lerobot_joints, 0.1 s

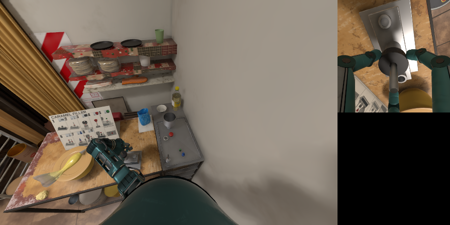R joints -53 28 73 -40 -100 -96, 409 316 974, -1 0 -100, -77 64 0, 52, tips 0 -34 153, 30 17 152, -30 17 152. Torso joints 839. Base. Head 0 48. Camera 109 1 1733, 67 0 -74, 0 -100 0
{"j1.pos": -52.6, "j2.pos": 27.9, "j3.pos": 73.4, "j4.pos": -40.5, "j5.pos": -100.3, "j6.pos": -95.8, "grip.pos": 35, "thumb_x.pos": 0.0, "thumb_y.pos": -34.1, "thumb_z.pos": 152.8, "index_x.pos": 29.6, "index_y.pos": 17.1, "index_z.pos": 152.1, "middle_x.pos": -29.7, "middle_y.pos": 17.1, "middle_z.pos": 152.1, "t1.pos": 839.4, "forward.pos": 0.0, "left.pos": 0.0, "turn_left.pos": 0.0, "pan.pos": 0.1, "tilt.pos": 48.0}

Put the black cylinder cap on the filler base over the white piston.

{"j1.pos": -51.9, "j2.pos": 22.1, "j3.pos": 83.1, "j4.pos": -35.5, "j5.pos": -86.6, "j6.pos": -119.4, "grip.pos": 42, "thumb_x.pos": 0.0, "thumb_y.pos": -39.7, "thumb_z.pos": 151.8, "index_x.pos": 34.1, "index_y.pos": 19.6, "index_z.pos": 152.1, "middle_x.pos": -34.4, "middle_y.pos": 20.0, "middle_z.pos": 152.1, "t1.pos": 839.5, "forward.pos": 0.1, "left.pos": 0.0, "turn_left.pos": 0.0, "pan.pos": 0.2, "tilt.pos": 48.0}
